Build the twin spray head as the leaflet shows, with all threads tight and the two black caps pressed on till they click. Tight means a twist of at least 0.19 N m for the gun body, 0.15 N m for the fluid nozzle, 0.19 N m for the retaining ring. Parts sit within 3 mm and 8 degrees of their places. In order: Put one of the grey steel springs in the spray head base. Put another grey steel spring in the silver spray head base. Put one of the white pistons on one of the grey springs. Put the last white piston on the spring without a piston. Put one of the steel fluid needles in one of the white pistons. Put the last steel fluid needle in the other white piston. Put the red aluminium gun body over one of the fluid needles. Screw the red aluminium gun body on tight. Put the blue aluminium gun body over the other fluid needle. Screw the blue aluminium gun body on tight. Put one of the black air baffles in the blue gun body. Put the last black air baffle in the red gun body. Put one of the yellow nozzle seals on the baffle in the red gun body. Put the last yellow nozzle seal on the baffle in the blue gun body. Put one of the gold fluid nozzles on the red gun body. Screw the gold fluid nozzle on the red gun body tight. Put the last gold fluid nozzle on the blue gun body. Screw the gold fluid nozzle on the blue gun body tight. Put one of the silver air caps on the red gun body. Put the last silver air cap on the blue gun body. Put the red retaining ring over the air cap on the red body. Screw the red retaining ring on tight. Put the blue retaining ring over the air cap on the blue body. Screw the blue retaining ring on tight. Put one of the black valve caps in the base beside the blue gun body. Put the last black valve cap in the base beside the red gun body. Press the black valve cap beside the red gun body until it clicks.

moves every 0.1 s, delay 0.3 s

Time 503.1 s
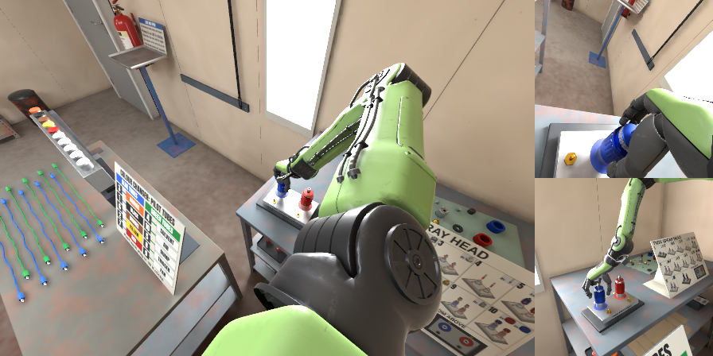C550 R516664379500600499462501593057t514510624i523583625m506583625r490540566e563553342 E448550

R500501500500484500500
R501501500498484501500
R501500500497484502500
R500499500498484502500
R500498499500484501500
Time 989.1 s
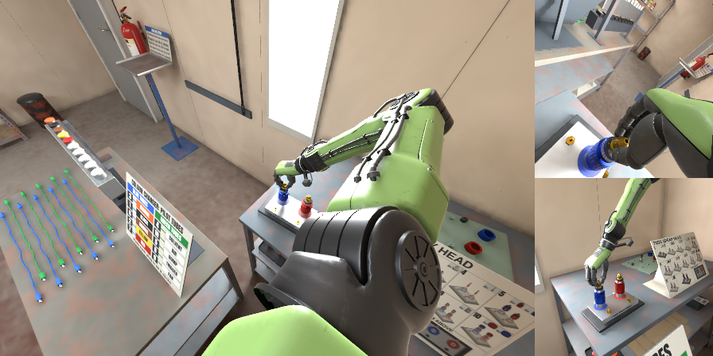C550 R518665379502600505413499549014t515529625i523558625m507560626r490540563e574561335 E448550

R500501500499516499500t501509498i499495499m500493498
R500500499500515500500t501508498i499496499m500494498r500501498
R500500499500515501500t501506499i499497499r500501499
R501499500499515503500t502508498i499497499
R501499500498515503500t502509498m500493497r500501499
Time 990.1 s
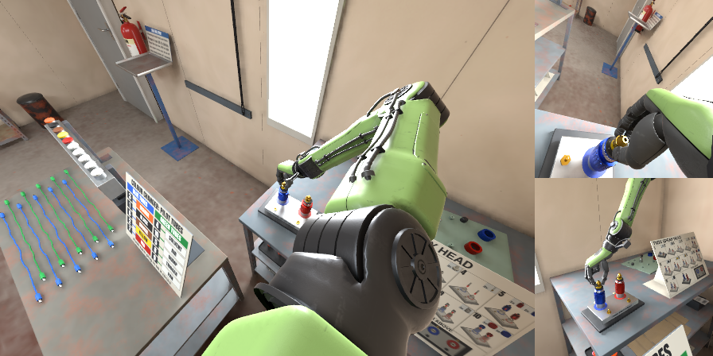C550 R518665379498600497452501588013t515531624i524559626m507559626r490543557e569557339 E448550

R502500499499515507500t502508498i500498499
R502500499499515508500
R501500499499514508500
R500500499499509505500
R500500499500504502500t501505499m500496498r500500501
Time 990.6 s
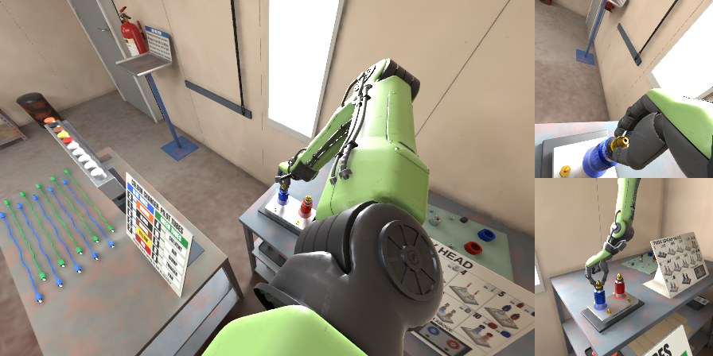C550 R518666379496600497478502598013t514530624i524558625m506559625r490543556e557552345 E448550

Rt500502500i500499500m500499500r500500501
Rt500499500i500501500m500501500r500500499
Rt500498500i500502500m500502500r500500499
Rt500497500i500504500m500503500
Rt500496500i500505500m500504500
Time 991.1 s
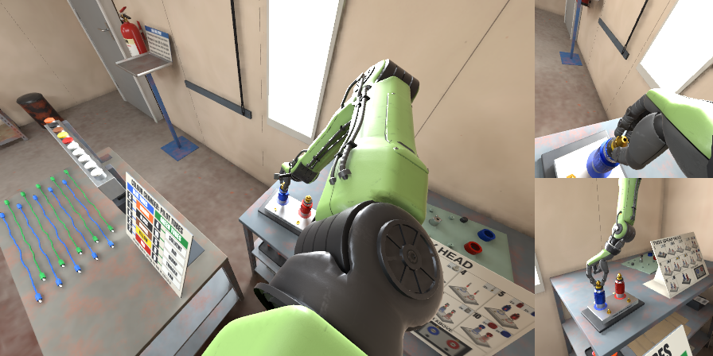C550 R518666379488599497492502600014t515530625i524559625m506559626r490543557e557552345 E448550

Rt500494500i500509500m500511500r500499504
Rt501496500m500508500r500499505
Rr500499505
Rr500499505
R500500500500499500500r500499505
R499500500501494497500
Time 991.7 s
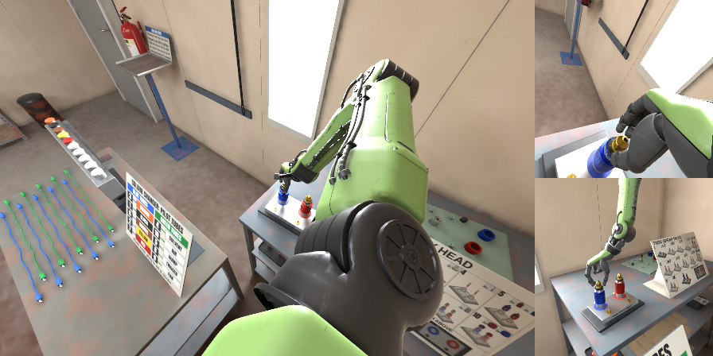C550 R518666379488599497492502600031t515523625i524568625m506570626r490542559e557552345 E448550

R498500500501488493500
R498500500502485491500t500501500
R498500500502484492500i499501500
R499500500500484495500
R500500499499485498500
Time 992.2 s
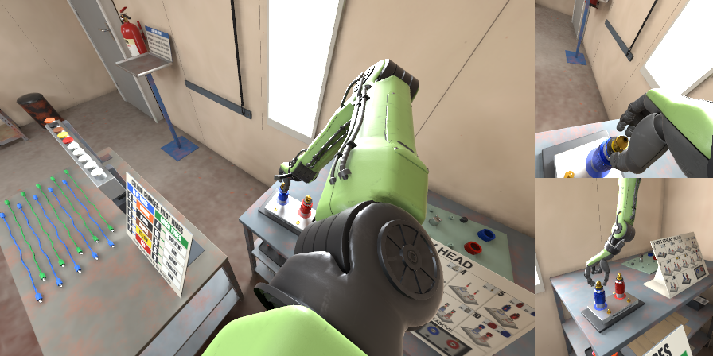C550 R518666379493600497483502599032t515523624i524570625m506571626r490540566e556551345 E448550

R502498499499485502500
R502499499501484505500
R500500499502484503500
R499501499502485500500
R498501500501485498500
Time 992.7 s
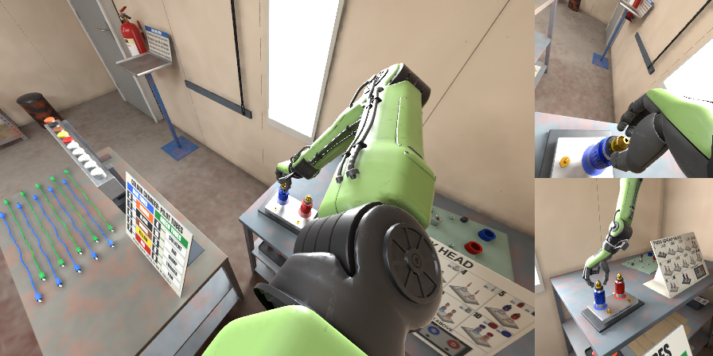C550 R518665379501600497457503590032t515523624i523571625m506571626r490540566e564554342 E448550

R498501500501484498500
R499501500501484499500
R500500500500485500500
R501499499501485500500
R500499499503485500500
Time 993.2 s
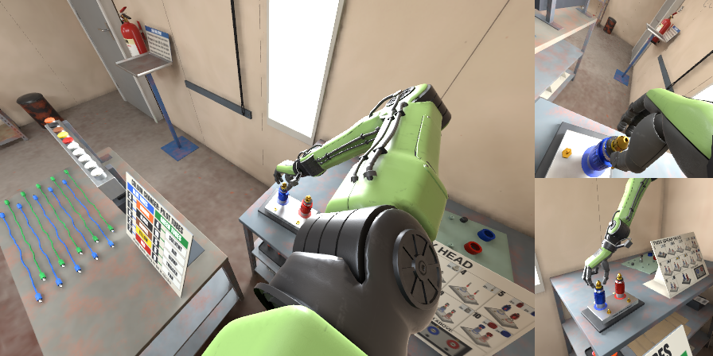C550 R518666379501600499433501575032t515523624i523571625m506571626r490540566e572559337 E448550

R499499499504485499500
R499499499505485498500
R500499499506485498500
R500499498506486498500
R500499499504491499500
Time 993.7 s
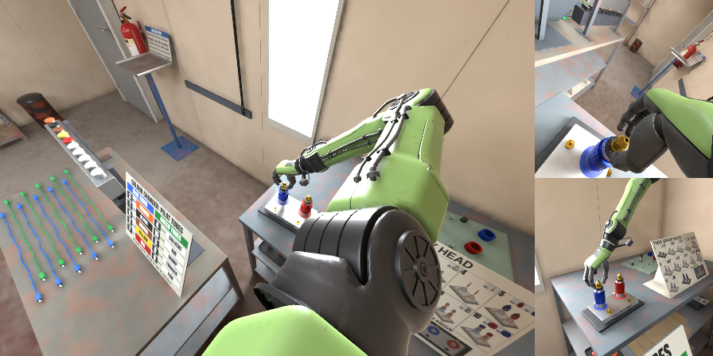C550 R518665379501600503416499554032t515523624i523571625m506571626r490540566e573560336 E448550

hold
hold
Rt500505500i500496500m501495500
Rm501494500
Rt500505500i500495500m500494500
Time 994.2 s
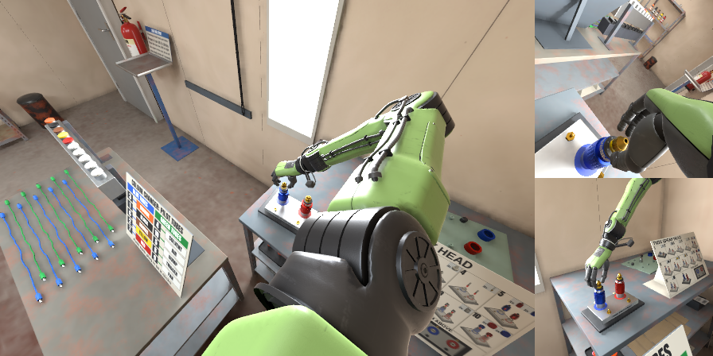C550 R518665379502599512407498536032t515523624i523571625m506571626r490540566e574561335 E448550

Rt500505500i500495500m500494500
Ri500495500m500494500
Rt500499500i500495500m500494500
Ri500495500m500494499
Ri500495500m500499499
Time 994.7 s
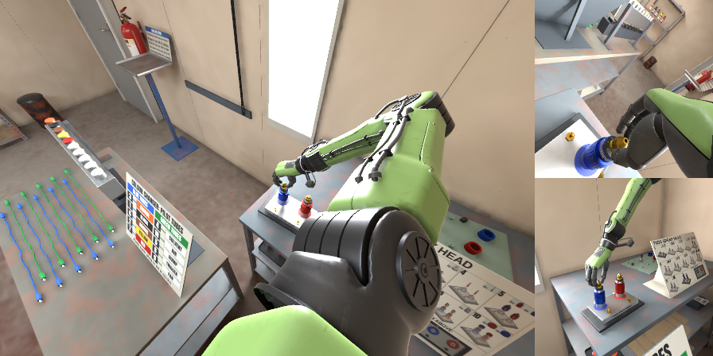C550 R518665379502599511407498537020t515529625i523565625m506563626r490540566e574561335 E448550

Ri500495500
Rt500502500i500498500m500498500
R500500499499501500500t500507499i500499499m500496499
R500501500497506500500t500511497i499496498m499494498r500500497
R500501501495511501500t500508498
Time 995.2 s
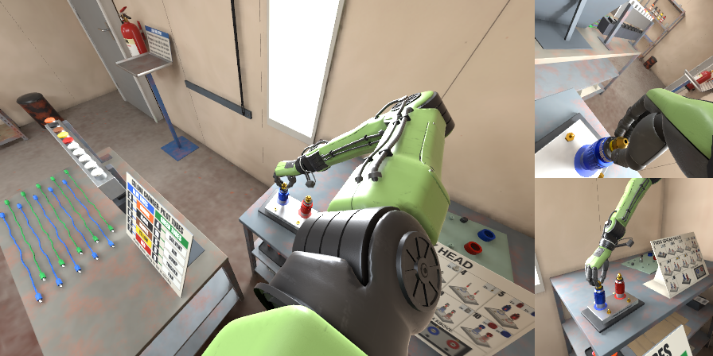C550 R518665379502599511407498537016t515527625i524559626m507559626r490540566e574561335 E448550

R500501501494514502500t501507498r500500497
R501500501495515502500t501508498m500495498r500500497
R501501501495516502500t501507498i500497499
R501501500496516501500t501508498r500500497
R500501500498516500500r500500497
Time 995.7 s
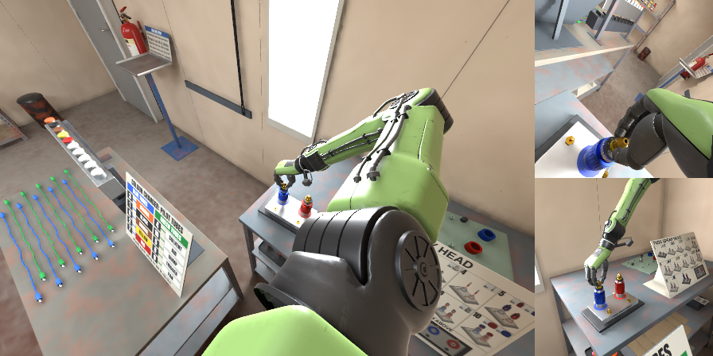C550 R518665379502600505413499549013t515529624i523558625m506558626r490540563e573560336 E448550

R500501499500515500500t502509498
R500501499500515500500t502510498i499496499m500494498r500501498
R500500499499515501500
R500500499498516502500r500501499
R501500499498516502500r500501499
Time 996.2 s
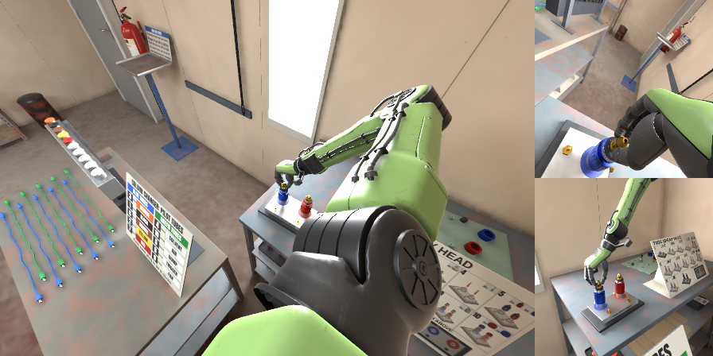C550 R518666379501600500430501571013t515529624i524557625m506558625r490541558e572559336 E448550

R501499499498515499500m499494497
R500500499499515496500
R499500499500515496500
R499501499501516499500i498494497r499501499
R500500499500516504500t500508498i499495498
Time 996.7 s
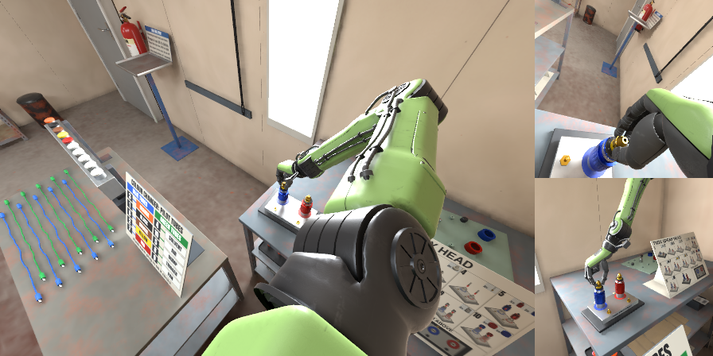C550 R518665379499600497452502588013t516530624i524558626m506558626r490542557e568556339 E448550

R502500499499515507500t501510497
R502500499498515509500
R502500499498514508500
R501500499499509505500
Rt500507498i499496498m500495498
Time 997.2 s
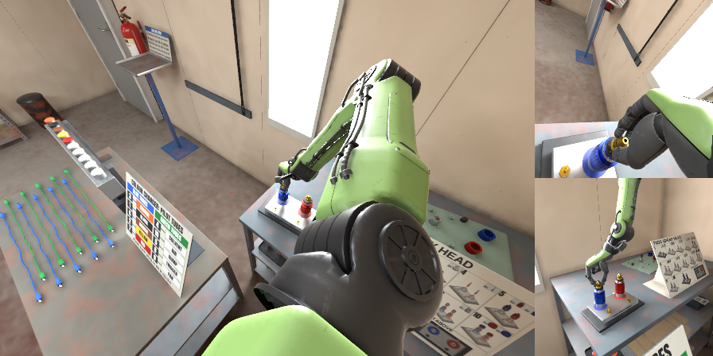C550 R518665379496600498478501598013t515530624i524558625m506558625r489543556e558552345 E448550

Rt500502500i500499500m500498500
Rt500499500i500501500m500501500
R500500499500500500500t500498500i500502500m500502500
Rt500497500i500503500m500503500
Rt500496500i500504500m500504500
Rt500494500i500510500m500511500r500498504
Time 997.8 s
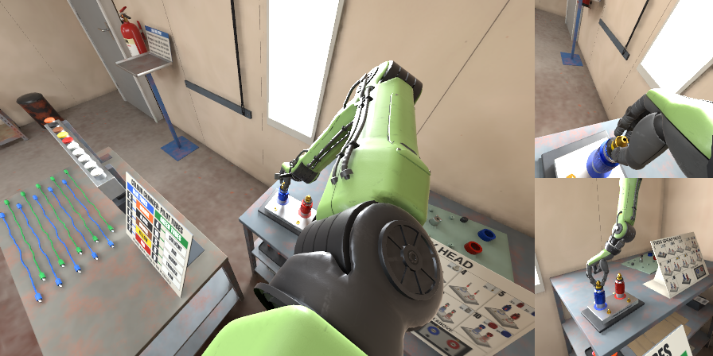C550 R518665379488599497491502600015t515529624i524559625m506559625r489543556e558552344 E448550

Rt500496500m500509500r501497506
Rt500498500i499506500r501498507
Rr500499506
R499499500500499500500m501500500r500500504
R499499500501494496500
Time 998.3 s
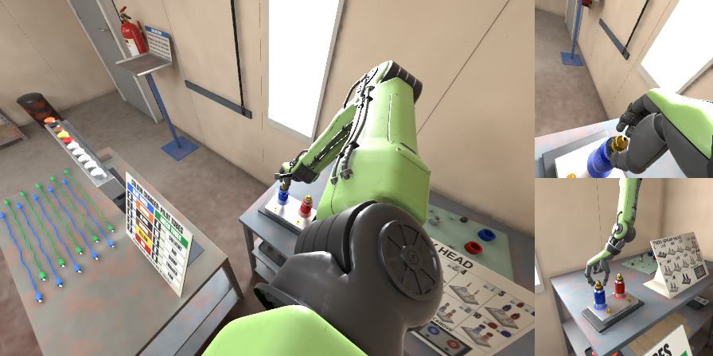C550 R518665379488599497491502600032t515523624i524570625m506570625r490541560e558552344 E448550

R498500500501488493500r500500501
R498500500501485491500r500500501
R498500500501485491500
R499499499500485494500
R500499499499485498500
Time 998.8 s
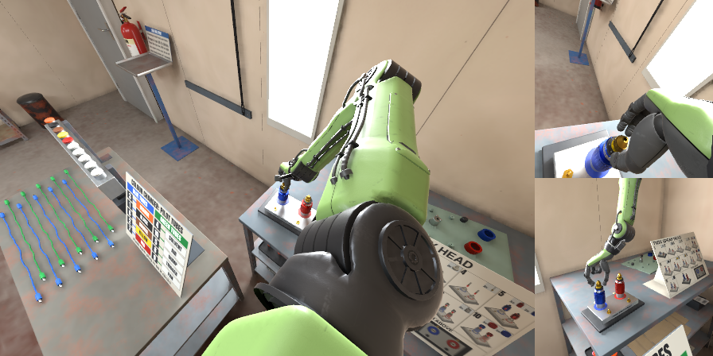C550 R518665379494600497480502598032t515523624i523570625m507571625r490540565e558552345 E448550

R501499500499485503500
R502500500501484505500
R501501499502484503500
R499501499502484499500
R497501499502485498500
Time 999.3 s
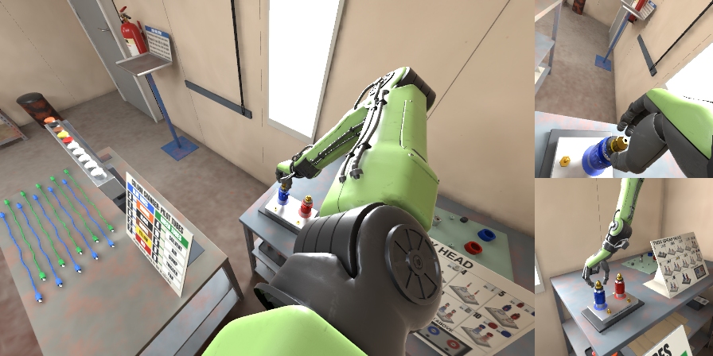C550 R518665379500600497455503589032t515523624i523570625m507571625r490540566e564554342 E448550

R497500500501485498500
R500500500500485500500
R501500499500484501500
R501500499501485500500
R500499499503485499500
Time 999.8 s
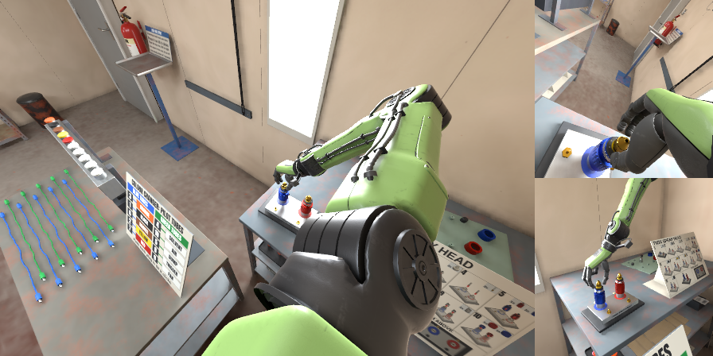C550 R518666379501600500434501575032t515523624i523570625m507571625r490540566e572559337 E448550

R499499499504485499500
R499499499505485498500
R500499499506485498500
R500500498506486498500
R500500498504491499500
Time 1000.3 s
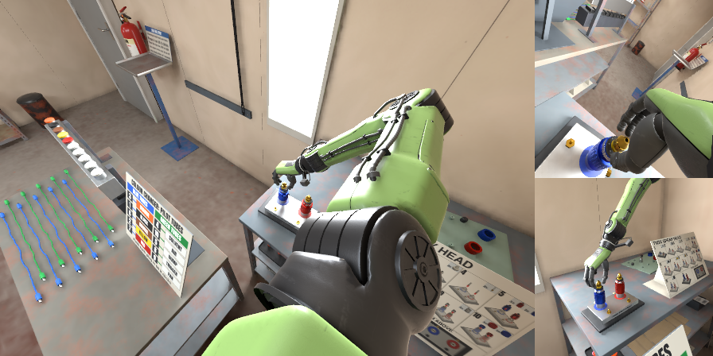C550 R518665379501600504414499551032t515523624i523570625m507571625r490540566e574560336 E448550

hold
hold
Rt500504500i500496500m500495500
Rt500505500i500495500
Rt500505500i500495500m500495500
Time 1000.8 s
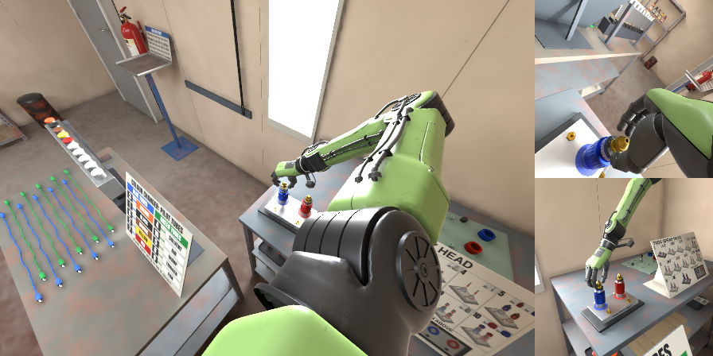C550 R518665378502599511407498536032t515523624i523570625m507571625r490540566e574561335 E448550

Rt500505500i500495500m500495500
Rt500504500i500495500m500495500
Rt500502500i500495500m500494500
Rt500499500i500495500m500494500
Ri500495500m500499500
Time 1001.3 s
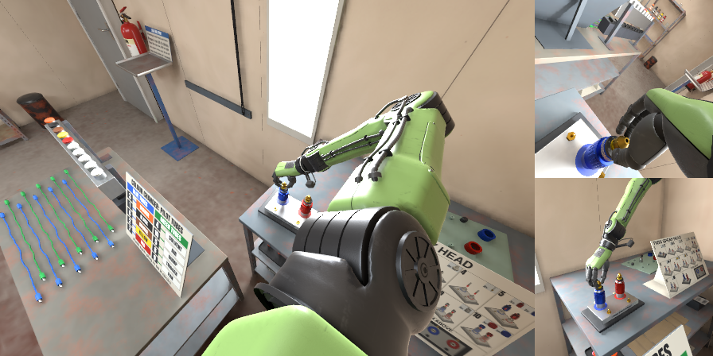C550 R518665378502599511407498536019t515529625i523564625m507563626r490540566e574561335 E448550

Ri500494500
Rt500504499i500499499m499497498
R501500500499501500500t500509498i499498499m499494498r500500498
R501500501497506501500t501510498r500500497
R500500501495511502500t501508498i499497499r500500497
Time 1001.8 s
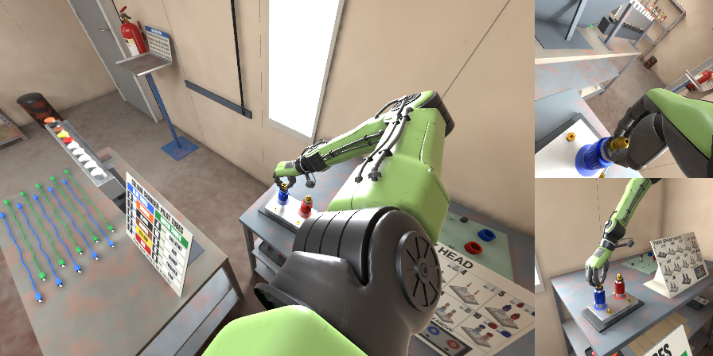C550 R518665378502599511407498536016t515528625i524557626m507560626r490540566e574561335 E448550

R500500501495515502500r500500497
R500500502495516501500t500507498r500500497
R500500502495516501500r500500497
R501501501496515501500
R501501501498515501500r500501498
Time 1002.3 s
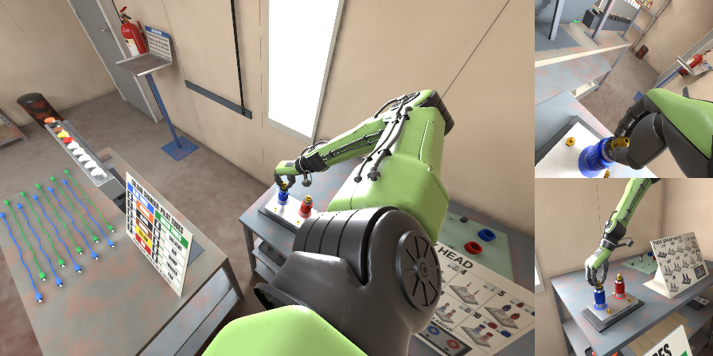C550 R518665379501600504414499551014t515530624i523558626m506559626r490540562e574561335 E448550

R500500500499515500500
R500500500500516500500t500508498i500496498r500501498
R501500500500516501500t500507498r500501498
R501500500499515502500i499497499
R501499499498515502500
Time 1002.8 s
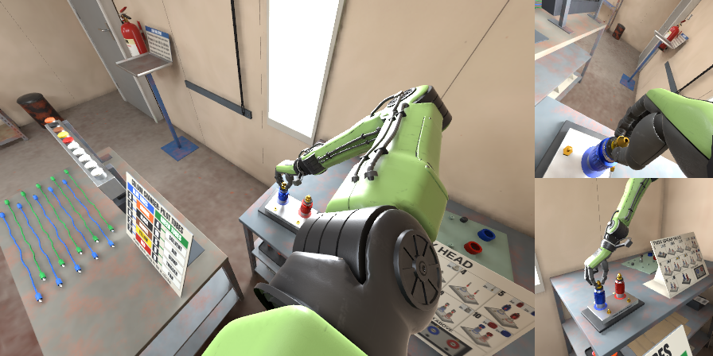C550 R518665379501600499431501573014t515530624i523558625m506559626r490541559e572559337 E448550

R501498500498515499500
R499499500498516496500
R499500500500516496500t499508498i499495498m500494497
R499501500501515499500t499509498i499494498m500493497r500501499
R501500500500515503500t499507499i500496499m500495498
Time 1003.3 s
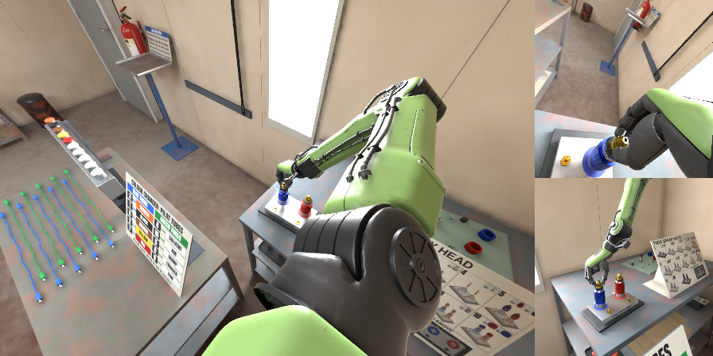C550 R518665379499600497454502589014t516530624i524559626m506560626r490542557e569557339 E448550

R502500499499515507500
R503500499499515509500t501508498i499498499r500500501
R502500500499514508500i499497499
R501500500499510505500m500494498
Rt500506499m500495499
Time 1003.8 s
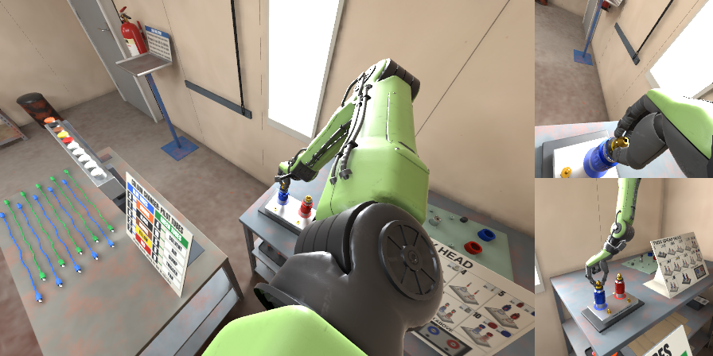C550 R518665379494600497480502598013t514530624i524558625m506560626r490543556e557551345 E448550

Rt500502500i500499500m500498500
Rt500499500i500501500m500501500
Rt500498500i500503500m500503500
Rt500497500i500504500m500504500
Rt500496500i500505500m500504500
Rt500494500i500510500m500509499r500498504
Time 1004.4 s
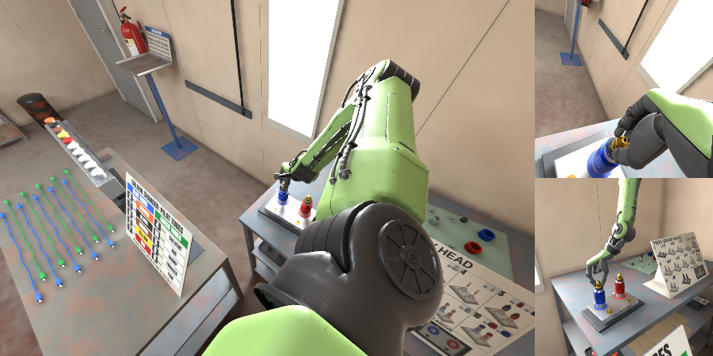C550 R518665379488599497492502600015t515529625i524558626m506560626r490543557e557552345 E448550

Rt500497500i500508500m500507499r500499505
Rr500499505
Rm500501500r500499505
R500500500500499500500
R499500499501494497500
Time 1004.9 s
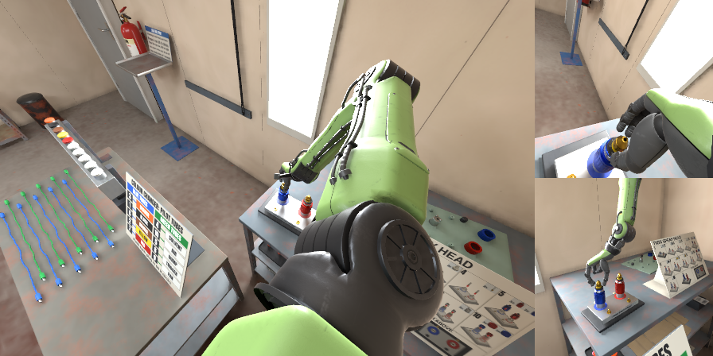C550 R518665379488599497492502600032t514523625i524570626m506570625r490542561e557552345 E448550

R499500499501488493500r500500501
R498500499502485491500
R498500500501484491500
R498500500500484494500
R500499500499485498500
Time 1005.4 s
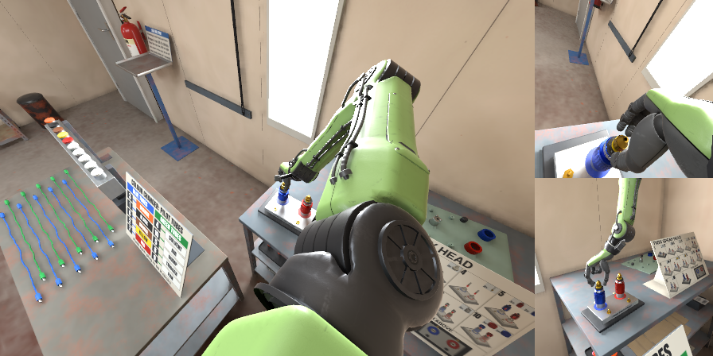C550 R518665379494600497481502598032t514523625i524570626m506571625r490541565e557552345 E448550

R502499499500485503500
R502500499501485505500
R500501499502484503500
R498501500502484499500
R497501500501485498500
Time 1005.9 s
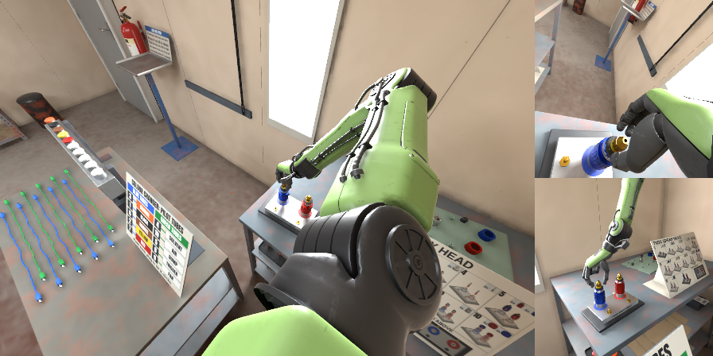C550 R518665379500600497454502589032t514523625i524570626m506571625r490541566e565554341 E448550

R498500500501485498500
R500500500500485500500
R501500499500485501500
R501500499501485500500
R500499499503484499500
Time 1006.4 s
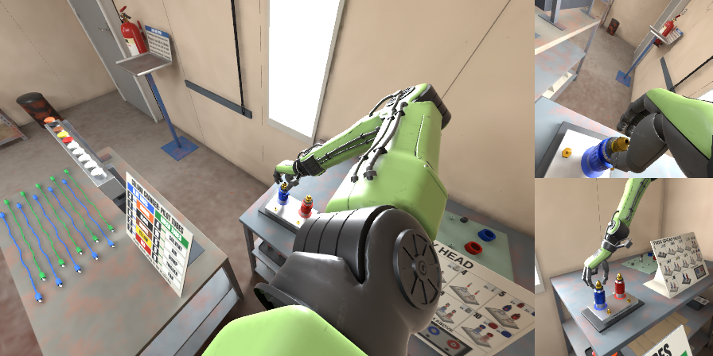C550 R518666379501600500431501573032t514523625i524570626m506571625r490541566e572559337 E448550

R499499499504484499500
R499499499505485498500
R500499498506485498500
R500499498506486498500
R500500499504491499500
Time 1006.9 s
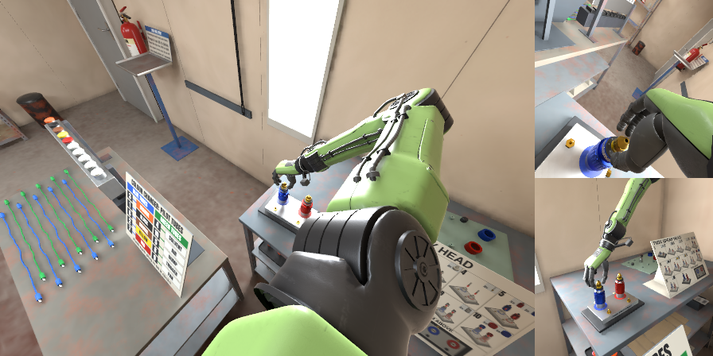C550 R518665379502600504414499551032t514523625i524570626m506571625r490541566e573560336 E448550

hold
hold
hold
Rt501506500i500494500m500495500
hold
Rt500506500i500494500m500495500
